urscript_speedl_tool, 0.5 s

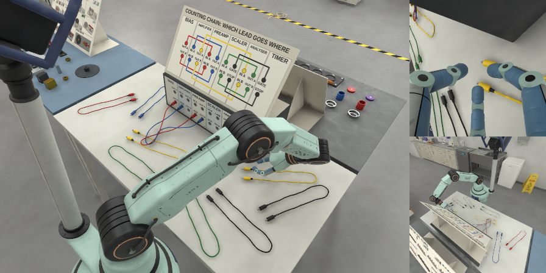R 205 854 681, -65 67 36, 56 74 -37, 30, tips 0 -23 147, 20 11 147, -20 12 147. Base. Camera 925, 0 72 69, 100 0 0

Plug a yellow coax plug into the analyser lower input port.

speedl(in_tool([0.051, 0.042, -0.002, -0.01, -0.28, -0.36]), a=5)
rq_move(201)
set_thumb([0.000, 0.000, 0.000])
set_index([0.000, 0.000, 0.000])
set_middle([0.000, 0.000, 0.000])
set_base([0.000, 0.000, 0.000])
